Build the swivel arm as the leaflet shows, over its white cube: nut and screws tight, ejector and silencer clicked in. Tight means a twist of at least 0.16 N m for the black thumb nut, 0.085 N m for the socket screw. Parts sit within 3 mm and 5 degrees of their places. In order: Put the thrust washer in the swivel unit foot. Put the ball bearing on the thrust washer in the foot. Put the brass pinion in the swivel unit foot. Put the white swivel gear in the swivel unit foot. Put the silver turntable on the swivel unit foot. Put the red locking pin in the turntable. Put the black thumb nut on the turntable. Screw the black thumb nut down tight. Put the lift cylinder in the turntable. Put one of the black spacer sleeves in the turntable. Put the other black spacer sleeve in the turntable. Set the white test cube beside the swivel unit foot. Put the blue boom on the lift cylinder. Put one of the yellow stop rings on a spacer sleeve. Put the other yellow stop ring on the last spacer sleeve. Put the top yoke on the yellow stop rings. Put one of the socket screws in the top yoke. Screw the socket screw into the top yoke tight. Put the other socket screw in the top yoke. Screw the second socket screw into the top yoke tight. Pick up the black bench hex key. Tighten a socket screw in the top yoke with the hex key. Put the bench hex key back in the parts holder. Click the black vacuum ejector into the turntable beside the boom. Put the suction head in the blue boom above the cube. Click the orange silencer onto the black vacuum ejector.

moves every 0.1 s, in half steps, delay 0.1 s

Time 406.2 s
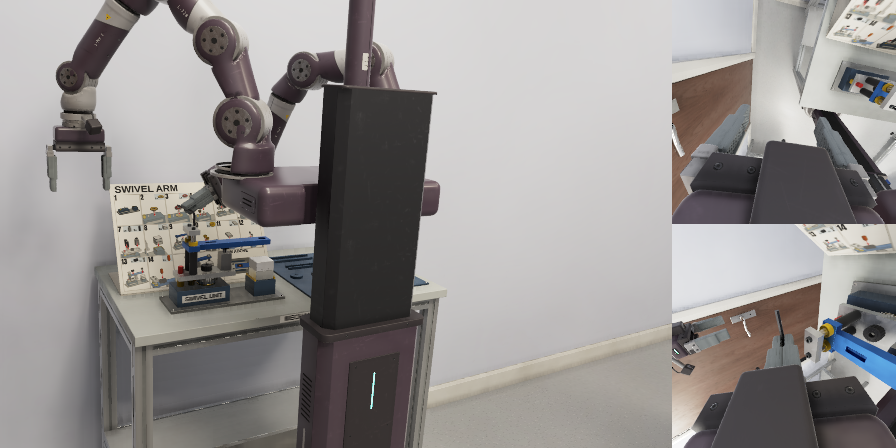C513 R410581600433550445539587532004e482492620 L365565558500600499586500551094e412455554

R504502499
R504502499
R504504499
R504506499
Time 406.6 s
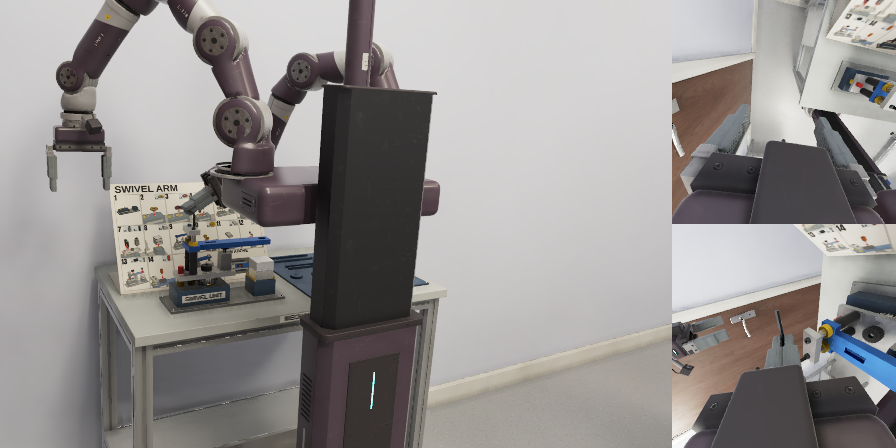C513 R410582600433550445539587532004e482493620 L366565558500600499586500551094e412455554

hold
hold
hold
R501502497502490499500
R501502496502482499500
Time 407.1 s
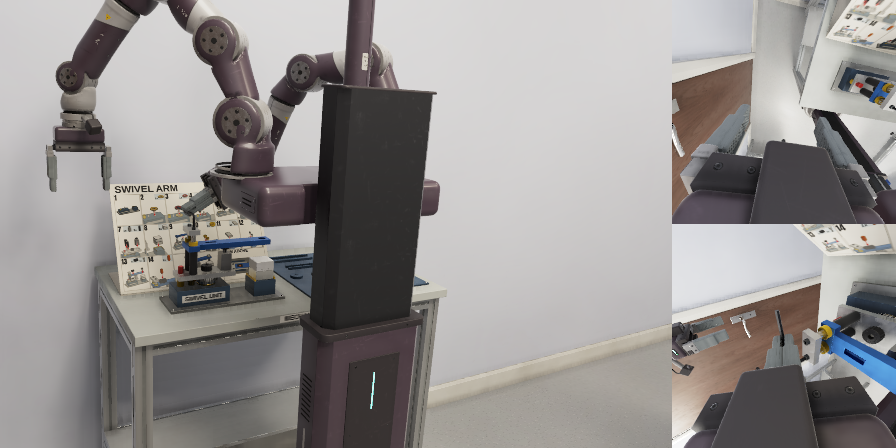C513 R410582600433550444538587532004e481494621 L366565558500600499586500551094e412455554

R501502497502486499500
hold
hold
hold
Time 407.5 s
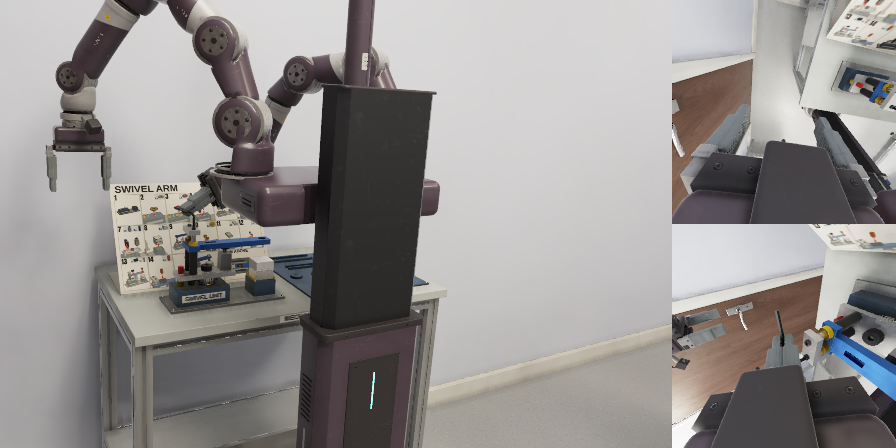C513 R410582599438550439536587534004e480495622 L365565558500600499586500551094e412455554

R507502502502512499500
R510502505502524499500
R513500506502528499500
R513500506502528499500
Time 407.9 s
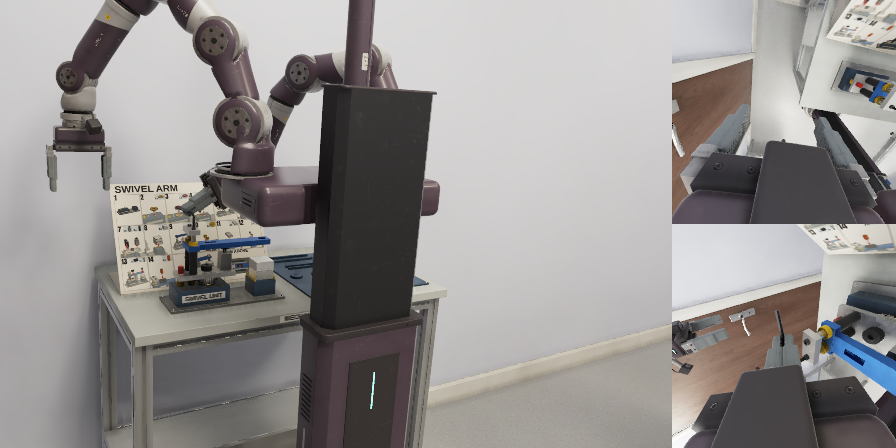C513 R410582600433550445539587531004e482494620 L366565558500600499586500551094e412455554

R510500503502516499500
hold
hold
hold
